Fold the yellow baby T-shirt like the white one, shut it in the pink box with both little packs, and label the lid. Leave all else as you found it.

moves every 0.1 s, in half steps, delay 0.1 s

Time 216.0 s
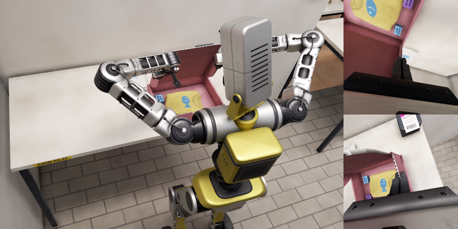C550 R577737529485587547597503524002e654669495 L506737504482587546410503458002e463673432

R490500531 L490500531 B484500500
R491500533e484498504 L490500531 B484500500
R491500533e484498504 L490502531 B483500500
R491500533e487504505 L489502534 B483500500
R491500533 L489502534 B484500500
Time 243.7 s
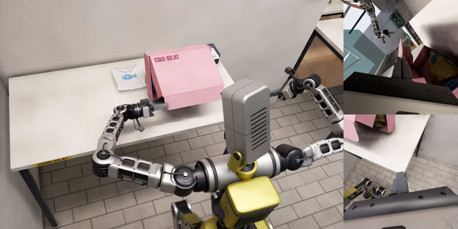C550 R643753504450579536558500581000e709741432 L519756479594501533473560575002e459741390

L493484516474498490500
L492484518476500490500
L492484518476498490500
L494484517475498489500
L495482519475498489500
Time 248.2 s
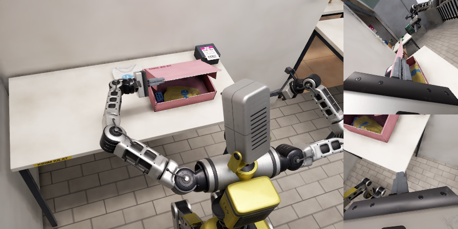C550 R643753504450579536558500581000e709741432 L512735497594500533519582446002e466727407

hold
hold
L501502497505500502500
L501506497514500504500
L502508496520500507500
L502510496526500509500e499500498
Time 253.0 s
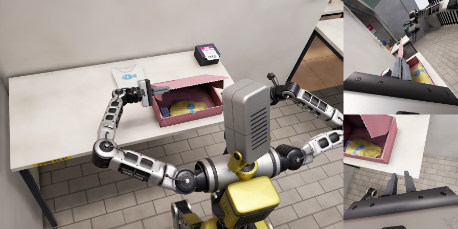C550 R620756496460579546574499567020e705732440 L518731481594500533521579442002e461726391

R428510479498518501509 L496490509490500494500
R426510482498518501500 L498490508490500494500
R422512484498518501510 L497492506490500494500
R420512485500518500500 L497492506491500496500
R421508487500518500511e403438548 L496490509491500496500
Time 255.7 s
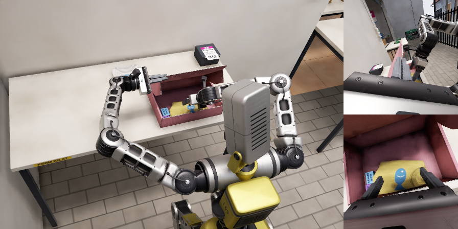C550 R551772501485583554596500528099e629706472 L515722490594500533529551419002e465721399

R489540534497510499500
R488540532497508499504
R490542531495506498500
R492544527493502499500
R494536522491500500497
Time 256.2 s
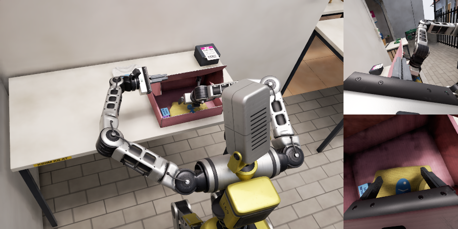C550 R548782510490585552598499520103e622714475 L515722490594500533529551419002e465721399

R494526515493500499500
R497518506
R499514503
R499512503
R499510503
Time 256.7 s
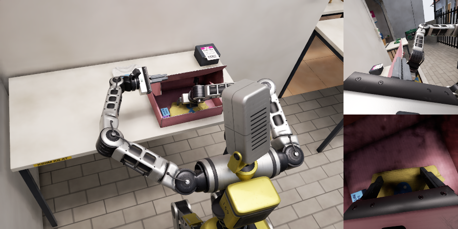C550 R547789513491587548598500520100e620719476 L515722490594500533529551419002e465721399

R498506505e494496497
R496504509504498500500e494496497
R493502513507498501500
R493502516510496501500
R492502518512496500500
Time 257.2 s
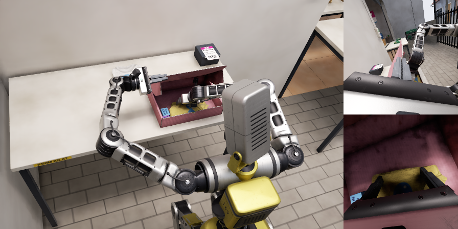C550 R546790515489586550598500521100e620719476 L515722490594500533529551419002e465721399

R492502518513496502500
R493500520511496503500
R493500520511496503500
R491500521513496502500
R490500519514496504500
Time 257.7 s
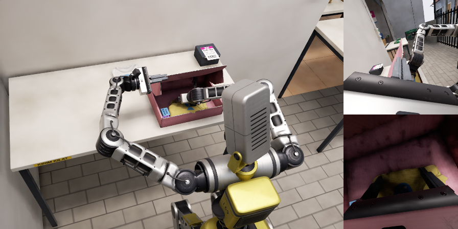C550 R544790520485580558597500524100e619720476 L515722490594500533529551419002e465721399

R493500516511496503500
R495500512507498501500
hold
hold
R501502502501500502500
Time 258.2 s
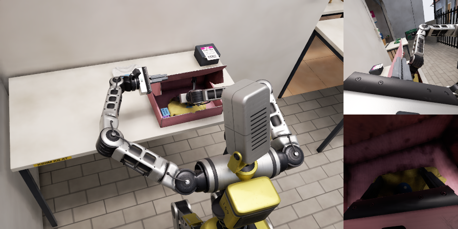C550 R543789523483575564596499527100e618721476 L515722490594500533529551419002e465721399

hold
hold
hold
hold
R498500505503498501500
R495500512507498501500
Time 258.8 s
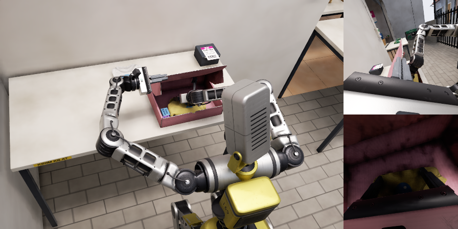C550 R543790523482574564596500527100e618721476 L515722490594500533529551419002e465721399

R494502517511498503500
R492502518514496504500
R493500520514496504500
R492500523514496504500
R492500523514496504500
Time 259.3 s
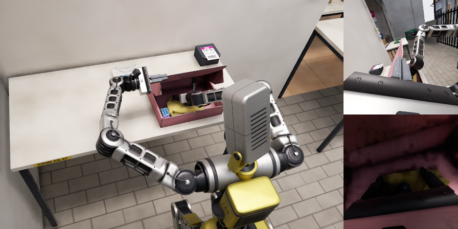C550 R541789528478566571595499530100e617722476 L515722490594500533529551419002e465721399

R492500523512496505500
R492500523512496505500e496506500
R494502522512496505500e496506500
R494502515511496503500
R496502509
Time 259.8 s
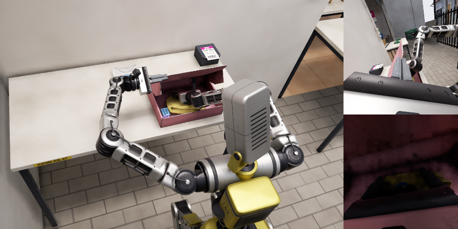C550 R539789534472557577594500534100e617724477 L515722490594500533529551419002e465721399

R497500506503500501500
hold
hold
hold
R501488497503500501500
R504474491
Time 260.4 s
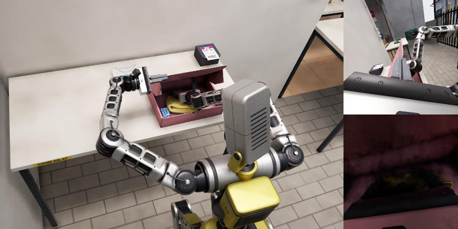C550 R539789534472555578594500534100e616725477 L515722490594500533529551419002e465721399

R509464479
R511462466496502498500
R509466456488502495500
R508472449483502494500e509458488
R511478446480502493500
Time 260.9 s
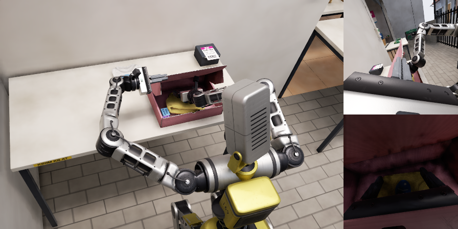C550 R541781527473557577594499534100e620717476 L515722490594500533529551419002e465721399

R512482445480502493500
R510486444477500492500
R505486440477500492500
R501484437477500492500
R498484439474500491500
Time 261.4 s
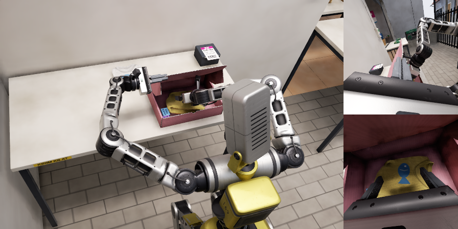C550 R543776512478573565594500533100e623709473 L515722490594500533529551419002e465720399

R493484442473500492500
R487484445472500495500e493492492
R486488460477500499500e495496496
R488494475483498503500e498502501
R493500488
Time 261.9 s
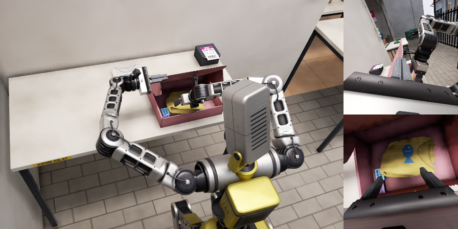C550 R541771497481587546594503533100e622707471 L515722490594500533529551419002e465721399

R496500498497500499500
hold
hold
R500502500
hold
R502504508503502501500
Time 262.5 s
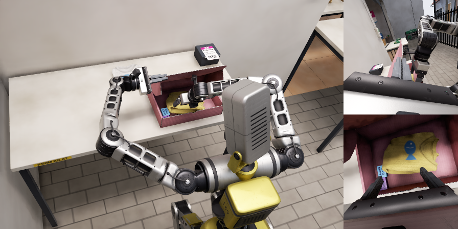C550 R540771495481588543594505533100e621707471 L515722490594500533529551419002e465720399

R505506518509506500500
R508512535515510498500
R510518547520512498500
R509526557521514500500
R507530561517512502500
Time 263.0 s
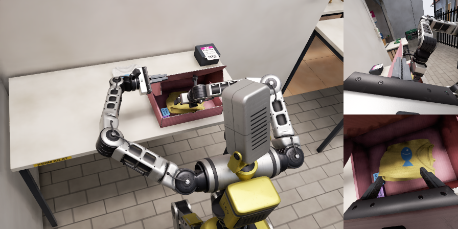C550 R542773502484584552596501527100e620708471 L515722490594500533529551419002e465720399

R505536557511510503500
R502540552505506502500 L500500500499500498500
R497540539500504500500
R497536523496502498500
R499528510495500498500
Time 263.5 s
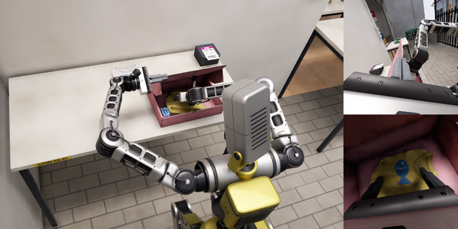C550 R543783516488579561598500519100e616715473 L515722490594500534529551419002e465720399

R502522503
R503516501
R500514500
R498510501500498500500
R501506502500496500500
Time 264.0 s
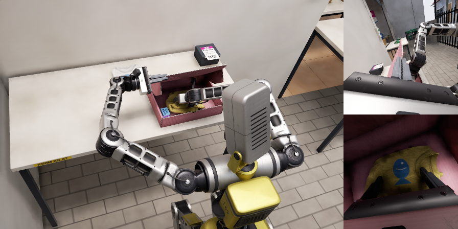C550 R543788517489580559598500519100e615718474 L515722490594500534529551419002e465720399

R505504502500494500500
R508504502499492498500
R509504504499492498500
R509502504500490500500
R509502504500490500500
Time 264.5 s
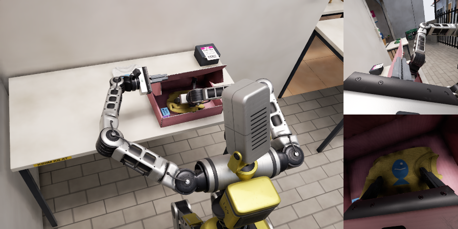C550 R544789518485580558597500525100e618718475 L515722490594500534529551419002e465720399

R509500504499490498500
R506500503499492498500
R504502502500494500500
R504502502500496500500
hold
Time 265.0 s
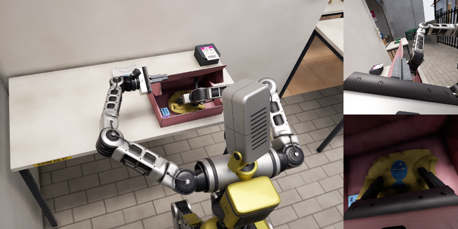C550 R546789519481580557595500532100e622718476 L515722490594500534529551419002e465720399

hold
hold
hold
R501488497504500500500e499484494
R502474495507500501497
R502460487507500501500
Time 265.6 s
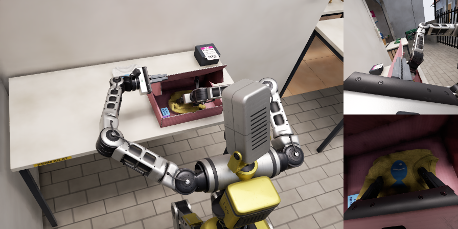C550 R546788519480579557594500533100e623717476 L515722490594500534529551419002e465720399

R502454478504500502486
R496456465500498500500
R491462455496496498481
R485470449492494498500
R481478446489494497482
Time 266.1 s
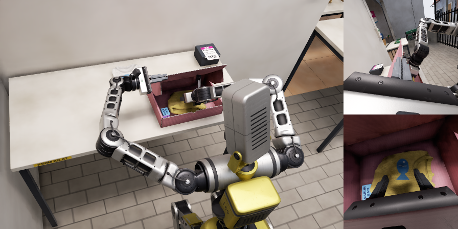C550 R546777512479578559594499534064e625709473 L515722490594499534529551419002e465720399

R473482449487492493500
R467486450486488492482
R461488455484486493500
R458492457484486493492
R465496467487488493500
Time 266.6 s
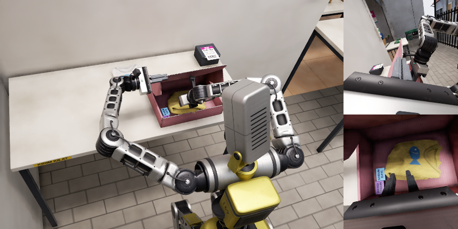C550 R538772498478585547590499543028e620708471 L515722490594500534529551419002e465720399

R477498479491492496500
R490498490495496498500
hold
hold
hold
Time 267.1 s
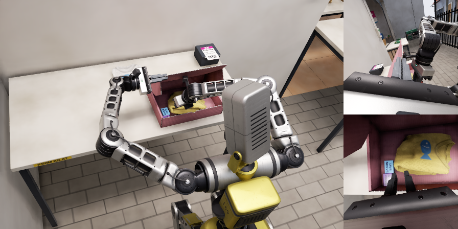C550 R532772493478589539587500549020e615709471 L515722490594499534529551419002e465720399

R490504494497500502493
R480510486495500503487
R468518479490502503500e471510493
R460524474486502503495
R458528478486502503500
R458532482488502502500
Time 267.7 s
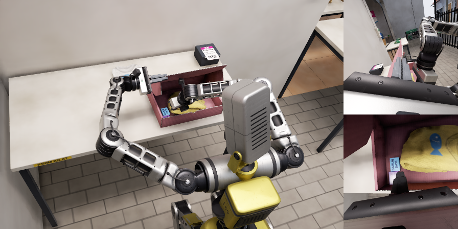C550 R526775489476591534588506548000e610712470 L515722490594500534529551419002e465720399

R465538490491502500500
R472544495493502499500
R482538501496500500500
R490528503
R498518505500500500500
